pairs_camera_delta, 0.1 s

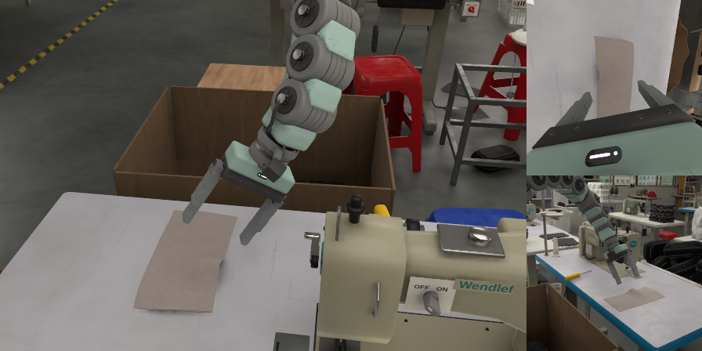R -75 83 897, -54 74 39, -82 -38 -43, 100. Base. Camera 641, 0 -83 -55

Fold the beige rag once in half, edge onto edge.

position x=-4 y=-1 z=-9 rotation rx=-0.1 ry=-1.0 rz=-1.2 | base forward=+0 left=+0 turn_left=+0.0
